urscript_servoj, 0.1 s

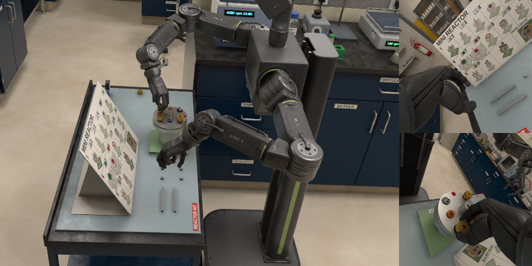R joints 95 32 -105 95 128 -62 -71, 450 -35 168, 1 -1 -100, -51 86 -2, 20, tips 12 22 104, 20 54 105, 6 54 105, -8 34 51, -18 33 46. L joints 125 101 -122 132 65 -65 37, 408 372 206, 0 0 -100, -100 0 0, 33, tips 12 -17 104, 20 -62 106, 5 -62 105, -8 -34 55, -18 -33 50. Torso joints 729. Base. Camera 451 1534 1146, -8 -82 -57, -100 4 8
servoj([1.6651, 0.5554, -1.8304, 1.6513, 2.2376, -1.0773, -1.2470]) # right
rq_move(192) # right
set_thumb([0.012, 0.022, 0.104]) # right
set_index([0.020, 0.054, 0.105]) # right
set_middle([0.006, 0.054, 0.105]) # right
set_ring([-0.008, 0.034, 0.051]) # right
set_little([-0.018, 0.033, 0.046]) # right
servoj([2.1775, 1.7677, -2.1328, 2.3124, 1.1412, -1.1346, 0.6376]) # left
rq_move(152) # left
set_thumb([0.012, -0.017, 0.104]) # left
set_index([0.020, -0.062, 0.106]) # left
set_middle([0.005, -0.062, 0.105]) # left
set_ring([-0.008, -0.034, 0.055]) # left
set_little([-0.018, -0.033, 0.050]) # left
set_torso([0.729])
set_base([0.000, 0.000, 0.0000])

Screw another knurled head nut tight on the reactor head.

servoj([1.8319, 0.6439, -2.0368, 1.8979, 2.0134, -0.6320, -0.5626]) # right
rq_move(240) # right
set_thumb([0.014, 0.036, 0.101]) # right
set_index([0.019, 0.048, 0.104]) # right
set_middle([0.005, 0.047, 0.103]) # right
set_ring([-0.008, 0.034, 0.049]) # right
set_little([-0.017, 0.033, 0.044]) # right
servoj([2.1766, 1.7658, -2.1347, 2.3095, 1.1401, -1.1318, 0.6374]) # left
rq_move(153) # left
set_thumb([0.012, -0.016, 0.104]) # left
set_base([0.000, 0.000, 0.0001])
